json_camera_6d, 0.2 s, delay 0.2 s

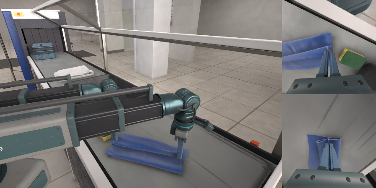R 150 235 616, 1 90 43, -40 40 -83, 3. L -117 195 707, 2 90 43, -91 -16 37, 4. Camera 529, -1 -91 -42
{"right": {"position": [0.150, 0.235, 0.616], "rotation": [0.916, 0.161, -0.367, -0.400, 0.397, -0.826], "gripper": 0.003}, "left": {"position": [-0.117, 0.195, 0.707], "rotation": [-0.405, 0.398, -0.823, -0.914, -0.159, 0.373], "gripper": 0.004}}

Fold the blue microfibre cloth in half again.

{"right": {"position": [0.132, 0.254, 0.575], "rotation": [0.916, 0.159, -0.368, -0.400, 0.392, -0.828], "gripper": 0.000}, "left": {"position": [-0.136, 0.214, 0.666], "rotation": [-0.405, 0.394, -0.825, -0.914, -0.160, 0.372], "gripper": 0.000}}
